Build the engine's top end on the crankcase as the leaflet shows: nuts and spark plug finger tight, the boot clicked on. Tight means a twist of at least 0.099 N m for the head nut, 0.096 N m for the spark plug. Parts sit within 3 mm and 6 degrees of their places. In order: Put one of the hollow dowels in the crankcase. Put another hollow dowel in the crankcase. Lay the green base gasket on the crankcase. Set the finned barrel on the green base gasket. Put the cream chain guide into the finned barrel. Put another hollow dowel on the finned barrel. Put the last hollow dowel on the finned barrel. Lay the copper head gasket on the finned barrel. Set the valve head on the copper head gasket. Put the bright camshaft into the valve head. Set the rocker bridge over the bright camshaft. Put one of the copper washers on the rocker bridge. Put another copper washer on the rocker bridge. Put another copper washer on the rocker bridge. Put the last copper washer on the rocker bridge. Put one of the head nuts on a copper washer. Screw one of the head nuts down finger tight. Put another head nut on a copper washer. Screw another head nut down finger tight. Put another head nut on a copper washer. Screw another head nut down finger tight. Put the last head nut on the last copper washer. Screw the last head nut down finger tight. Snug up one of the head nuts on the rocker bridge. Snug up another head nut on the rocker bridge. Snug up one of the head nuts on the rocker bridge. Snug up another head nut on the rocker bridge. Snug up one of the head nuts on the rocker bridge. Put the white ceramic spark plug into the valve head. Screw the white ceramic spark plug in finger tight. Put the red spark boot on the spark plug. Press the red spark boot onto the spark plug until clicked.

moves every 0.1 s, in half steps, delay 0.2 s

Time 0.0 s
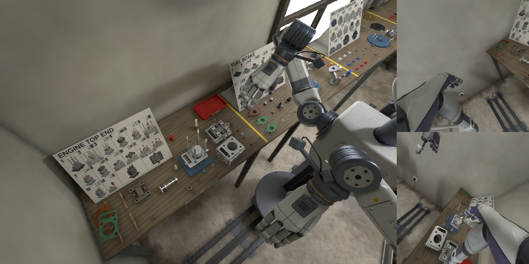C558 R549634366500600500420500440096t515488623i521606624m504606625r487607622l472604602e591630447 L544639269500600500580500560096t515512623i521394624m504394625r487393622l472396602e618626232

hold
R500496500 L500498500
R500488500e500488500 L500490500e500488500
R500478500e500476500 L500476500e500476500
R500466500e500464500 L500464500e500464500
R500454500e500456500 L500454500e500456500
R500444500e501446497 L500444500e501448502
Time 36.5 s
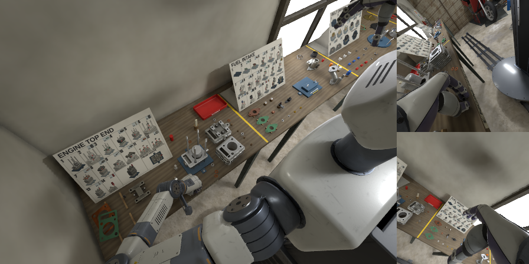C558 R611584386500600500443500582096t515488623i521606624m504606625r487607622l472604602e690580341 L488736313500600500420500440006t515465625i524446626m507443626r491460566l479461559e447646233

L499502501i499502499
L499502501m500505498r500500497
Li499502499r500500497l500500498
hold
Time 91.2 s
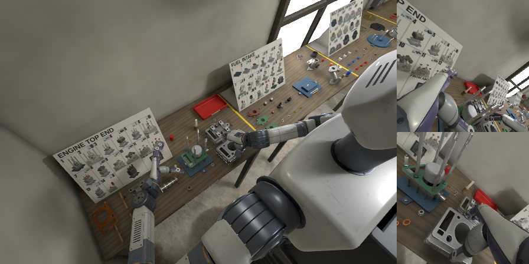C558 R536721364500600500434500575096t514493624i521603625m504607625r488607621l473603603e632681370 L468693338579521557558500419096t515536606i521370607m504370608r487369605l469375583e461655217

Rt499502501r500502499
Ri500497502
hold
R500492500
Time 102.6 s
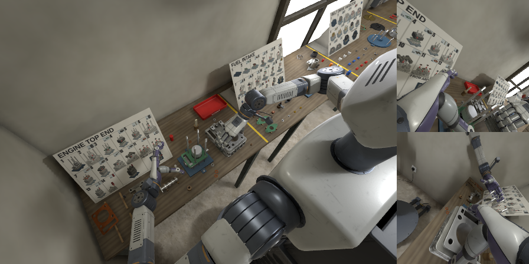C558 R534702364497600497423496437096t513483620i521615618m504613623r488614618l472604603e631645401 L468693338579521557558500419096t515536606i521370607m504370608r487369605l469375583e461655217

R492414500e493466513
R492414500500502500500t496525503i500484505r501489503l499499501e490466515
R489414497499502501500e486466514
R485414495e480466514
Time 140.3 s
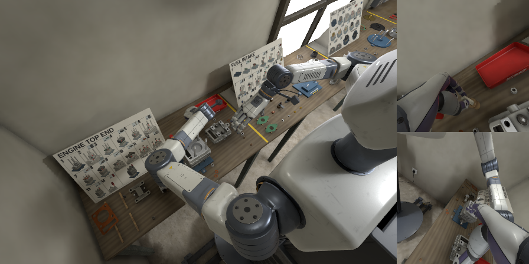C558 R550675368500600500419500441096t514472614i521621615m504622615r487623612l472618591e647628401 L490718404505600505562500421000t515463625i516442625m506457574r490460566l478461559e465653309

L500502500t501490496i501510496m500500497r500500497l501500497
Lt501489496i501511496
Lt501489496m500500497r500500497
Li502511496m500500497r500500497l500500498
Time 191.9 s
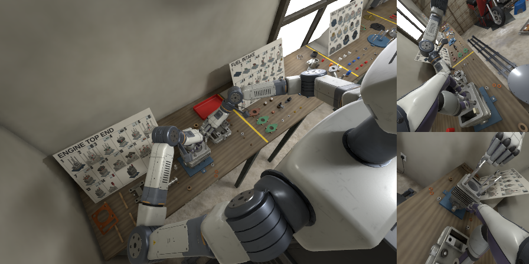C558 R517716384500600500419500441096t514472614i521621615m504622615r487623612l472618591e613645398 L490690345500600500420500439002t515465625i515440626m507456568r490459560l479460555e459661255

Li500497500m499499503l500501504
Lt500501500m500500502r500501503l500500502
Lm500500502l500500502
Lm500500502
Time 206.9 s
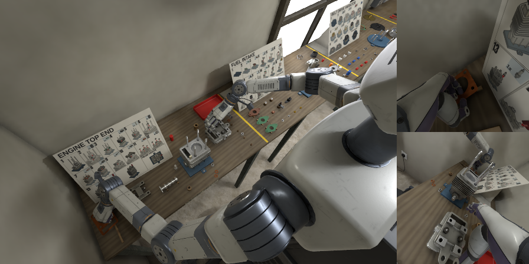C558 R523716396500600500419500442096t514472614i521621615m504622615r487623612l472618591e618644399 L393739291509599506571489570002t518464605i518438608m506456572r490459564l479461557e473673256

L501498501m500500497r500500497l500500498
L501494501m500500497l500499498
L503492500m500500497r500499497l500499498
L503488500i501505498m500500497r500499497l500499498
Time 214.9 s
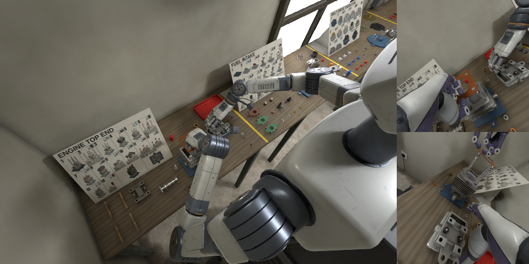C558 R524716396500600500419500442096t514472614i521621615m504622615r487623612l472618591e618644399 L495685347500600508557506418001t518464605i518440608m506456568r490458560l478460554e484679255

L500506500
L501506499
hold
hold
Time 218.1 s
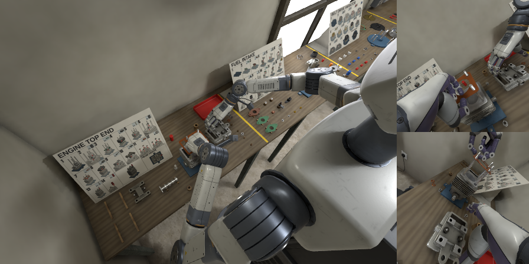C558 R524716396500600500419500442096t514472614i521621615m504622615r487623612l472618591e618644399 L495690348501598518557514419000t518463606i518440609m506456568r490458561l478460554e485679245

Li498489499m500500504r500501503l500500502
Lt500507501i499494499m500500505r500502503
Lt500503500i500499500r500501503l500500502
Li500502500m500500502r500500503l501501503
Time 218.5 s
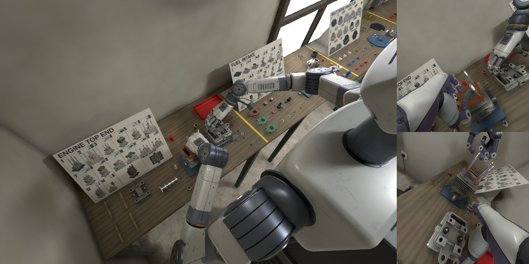C558 R524716396500600500419500442096t514472614i521621615m504622615r487623612l472618591e618644399 L495690347501598518557514419012t517471607i518433608m506456569r490458561l478460555e485679245

hold
Lm500500501
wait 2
Rt501492493i500509492m500509493r501507494l498505495 L500492500r499500501
L500480500
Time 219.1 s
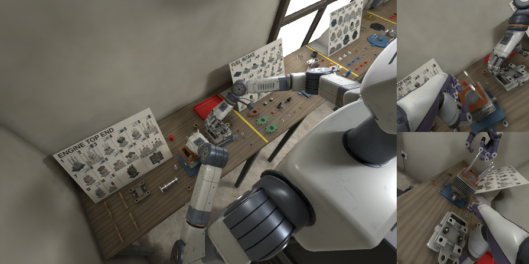C558 R524716396500600500419500442096t514472614i521621615m504622615r487623612l472618591e618644399 L495690347501598518557514419017t517476607i517430608m506456574r490460566l479461559e485679245

Rr500507493l499505495 L500464497
Rt500498498r500503497l499504495 L499454493
R500504500t500499499 L486444483496508501500e466486516
R499508499499498501500 L468444472491514503500e443470504
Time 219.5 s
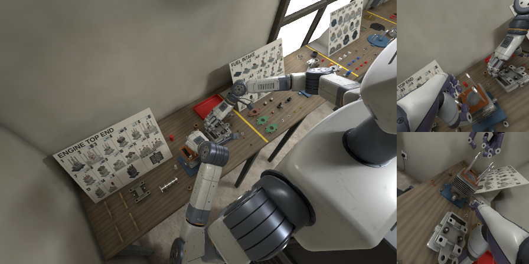C558 R524716396500600500419500442096t515464607i521630607m504630609r488630605l470623586e618644399 L495685347501598518557515419017t517475607i517430608m506456574r490460567l479461559e485679247

R499512499 L444458462486524503500r500500499e424452479
R499516499499496501500 L430478456483530502500
R500524497499494501500 L426492455483534502500
R502530496499494501500 L426500454484536504500
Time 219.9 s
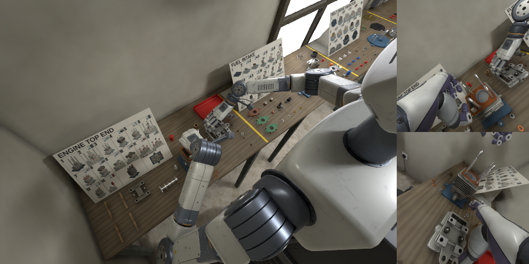C558 R524718396499600499419499441096t515464606i521630607m504631608r488631605l469625583e617644399 L488676341501599512547510413017t517475607i517430608m506456574r490460566l479461559e476674247

R503536497499492501500 L430508459489538503500
R504538499499492501500 L436516462491538503500
R501540499 L441522465494538500500
R501538499499496501500 L446526466496538501500
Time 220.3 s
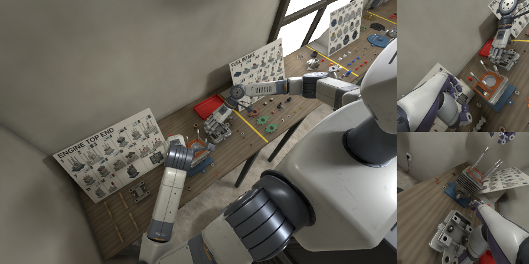C558 R524724396499600499422498438096t515464606i521630607m504631608r488631605l469625583e616647397 L475677333500600502525502403017t517475607i517430608m506456574r490460566l479461559e463660234

R501534501e489510494 L448526469497538500500
R500528500 L453526471500538500500
R501522501 L457524475501534499500
R500516500 L467522479501528499500
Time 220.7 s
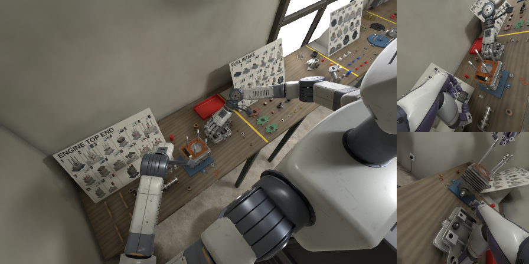C558 R524730395498600498424497436096t515464606i521630607m504631608r488631605l469625583e613651395 L466681327500600500503500400017t517475607i517430608m506456574r490460566l479461559e458646222

R500512500 L476516487500520500500
R499508499 L482512493500516500500
R500506500 L489508497500510500500
L492508497500506500500
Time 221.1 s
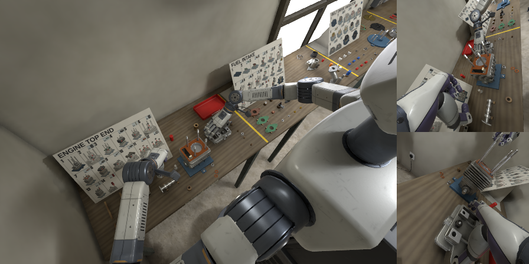C558 R524733396498600498423497436096t515463606i521630607m504631608r488631605l469625583e612652394 L459685323500600500482500402017t517475607i517430608m506456574r490460566l479461559e456638218

hold
L497502500500502500500
hold
hold
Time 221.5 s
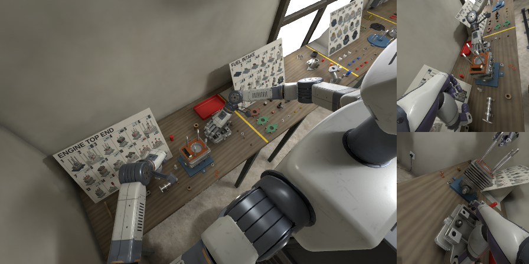C558 R524734396498600498423498436096t515463606i521630607m504631608r488631605l469625583e612652394 L457686322500600500478500402017t517475607i517430608m506456574r490460566l479461559e455638218

hold
R499492499 L507494507500496500500t498511503i498489504
R500480497 L515484513500492500500t498515511i498480515
R500460497 L524472522500488500500t499522517i499470516
R503446500500502500500 L528464529499484501500t499523514
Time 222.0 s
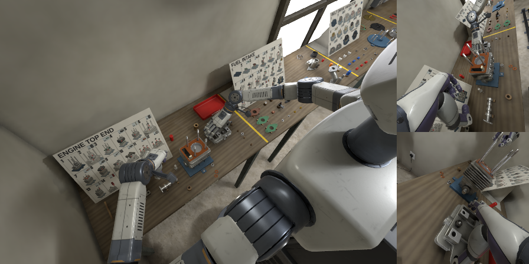C558 R524733396498600498424498436096t515464606i521630607m504631608r488631605l469625583e612652394 L458686323500600500479500402026t516481609i516424611m506456574r490460566l479461559e455638218

R504440504497514500500 L537456539500478500500t500518506
R507448507494524500500 L547450546500474500500t499509500i500499500
R511466512492534500500 L554450559500472500500
R512482513489538500500 L556454571500470500500
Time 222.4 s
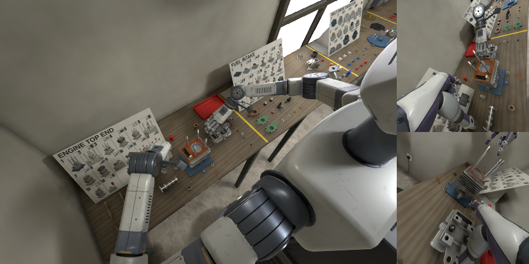C558 R524723396498600497420497440096t515464606i521630607m504631608r488631605l469625583e616648397 L464678329500600500491500400065t515507624i515398625m506456574r490460566l479461559e455642223

R512494513489540500500e537490501 L565466579500470500500
R512498513489540500500e534488501 L570476582500470500500
R514498512492540500500 L570484585500470500500
R514496509490540498500 L567488588500470500500
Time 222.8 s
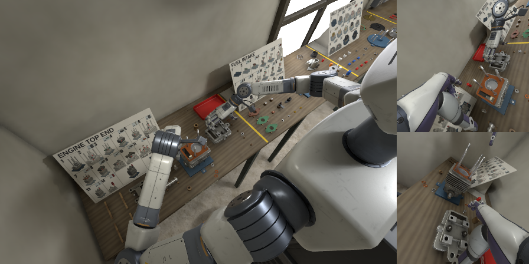C558 R527720398497600491408494461096t515464606i521630607m504631608r488631605l469625583e623646397 L475671342500600500510500401066t515508624i515398625m506456574r490460566l479461559e455654242

R514496509492540500500 L566496586499472501500
R513496510490540501500 L566500584499472501500
R514498512490540501500 L567506582500472500500
R515498513490540498500 L570512582501474499500
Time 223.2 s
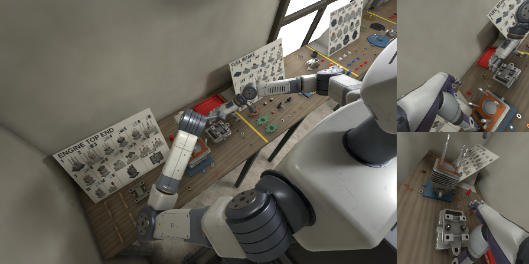C558 R529719400494599486401493488096t515464606i521630607m504631608r488631605l469625583e629644397 L488669358500600500529499404066t515508624i515398625m506456574r490460566l479461559e461663269

R515498510490540498500 L570526582503474497500
R515498510490542498500 L565542579504476496500
R515496510492542500500 L556558573506478494500e543506548
R515496510492540500500 L548572565504480493500e533506532
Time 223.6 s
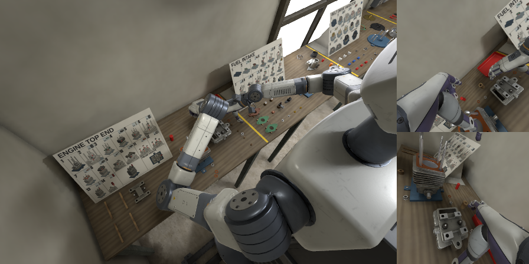C558 R532718402491598482401493514096t515464606i521630607m504631608r488631605l469625583e634642397 L501672374502600500546499411066t515508624i515398625m506456574r490460566l479461559e473667289

R514498509490540498500 L536584552504484493500e531512512
R514500509490540498500 L529596539504488493500e537524495
R514498509489540500500 L518604524
R515496510489540503500 L511606512503496497500
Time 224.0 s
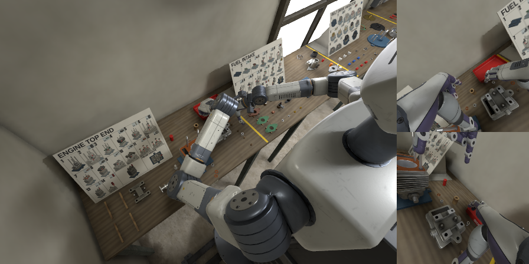C558 R534718403486597479407495537096t515464606i521630607m504631608r488631605l469625583e640644394 L509684385505600503556499417066t515508624i515398625m506456574r490460566l479461559e481669297

R514498512487540504500 L504602502
R514502512486538508500 L503596497
R513506510481532512500 L502582496
R513510507480528517500 L502566496e506510483
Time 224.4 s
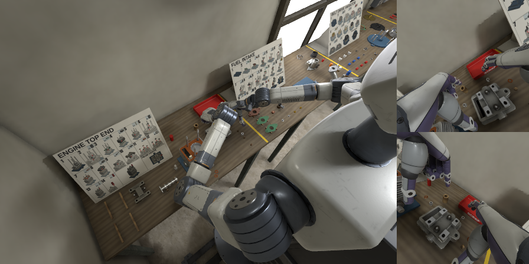C558 R537717406478595476423498563096t515464606i521630607m504631608r488631605l469625583e644647390 L512705389507600505559499419066t515508624i515398625m506456574r490460566l479461559e487673293

R511514509480524519500 L502550496
R510514504483520519500 L500536497
R508512506485516517500 L499522499
R507510504490512513500 L499512501
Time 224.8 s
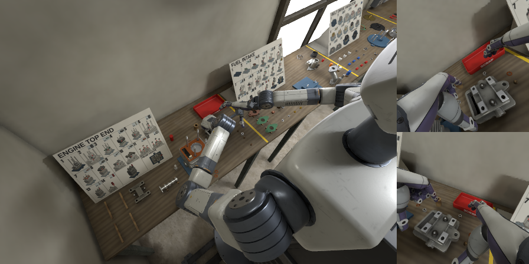C558 R538719407463588469435500576096t515464606i521630607m504631608r488631605l469625583e648650386 L512717388507600505559500419066t515508624i515398625m506456574r490460566l479461559e488676290

R504508504493508510500 L499506501
L501504501
R499502501497502503500
R500500500
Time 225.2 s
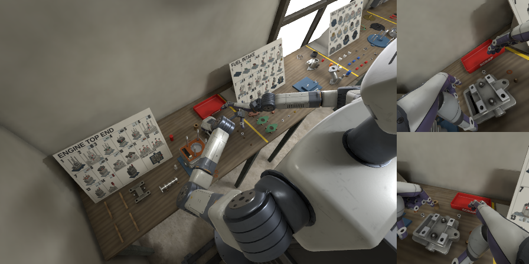C558 R539721407454582467441500581096t515464606i521630607m504631608r488631605l469625583e650652383 L512720388507600505559500419066t515508624i515398625m506456574r490460566l479461559e489676289

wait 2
Rt500501501i499499502m500499500
Rt500505505i498494506m499481506r499491505l500498502
Rt501512511i496486512m500442501r499458510l501483515
Rt499519514i495477515m501423478r501420489l506441519
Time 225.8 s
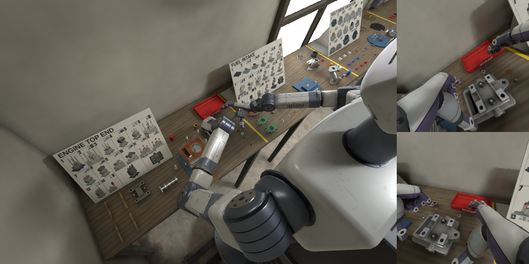C558 R539721408454582466442500581096t515464606i521630607m504630608r488631605l469625583e650652383 L512720388507600505559500419066t515508624i515398625m506456574r490460566l479461559e489676289

Rt499518511i496483510m502439462r503425464l509420490
Rt501513506i498489505r503456456l508437461
Rt500506503r501487471l504473461
Rt500502501m501498494r501498488l501496480
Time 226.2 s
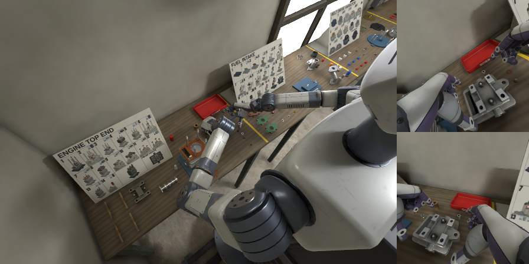C558 R539721408454582466442500581093t515478619i517613621m505560600r488565607l473584605e650652383 L512720388507600505559500419066t515508624i515398625m506456574r490460566l479461559e489676289

Ri500502499r500500495l500500497
Rm500499498l501500498
R499502499t500512502i499488501l500501498 L500504500
R499508499 L497508500
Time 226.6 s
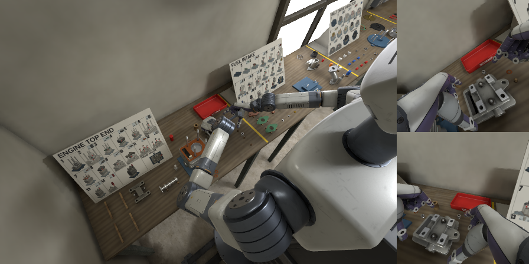C558 R539721408454582466442500581071t515487623i515603625m506544575r490540568l479538562e650652383 L512720388507600505559500419066t515508624i515398625m506456574r490460566l479461559e489676289

R497514497t500514501i500490500 L497514500
R497520497t500510499i500492499 L499518501
R494524497t500509499i500491499e489510497 L501522501
R493528496t500511500i500489500e487514495 L501522501
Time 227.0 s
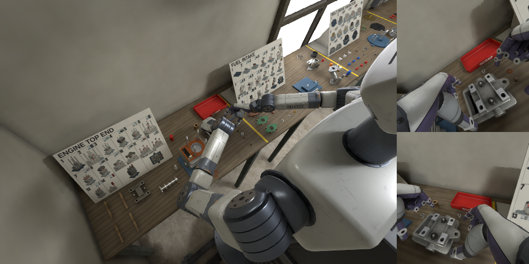C558 R539722407454582466442500581052t515500625i515590626m506543574r490540566l478539560e650652383 L512721388507600505559500419066t515508624i515398625m506456574r490460566l479461559e489676289

R492526494t500512500i500493500e486516494 L500522500
R492526491t500510500i500495500e489518491 L499524499501502501500
R492520494501502501500t500502500i500496500e490514493 L499520499
R493516496t500502500e490512496 L499516499
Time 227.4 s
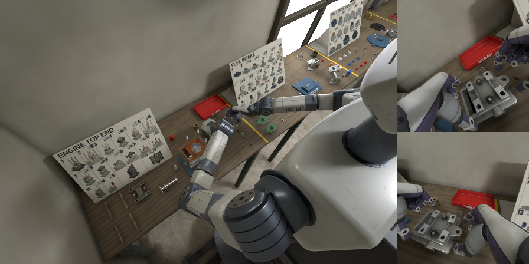C558 R538727406454582466441500581033t515513624i515579625m506543574r490540566l478539560e647655382 L512725389507600505559500419066t515508624i515398625m506456574r490460566l479461559e490677288

R496510498i500496500e494508497 L500510500
R497508500t501512498i501488498m500500498r500500498l501500498e496504498
Rt500503500i500496500m500501500r500500499l500500499e496502498 L501504499
Rt500499500i500503500m500500501r500500501
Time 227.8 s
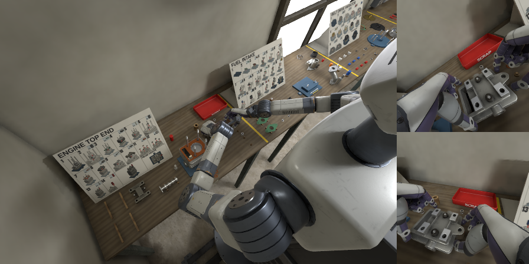C558 R536730405453582467442500582025t515519624i515574625m506543574r490540566l478539560e646657381 L512729388507600505558500418066t515508624i515398625m506456574r490460566l479461559e491677288

Rr500500501l500500501
hold
hold
hold
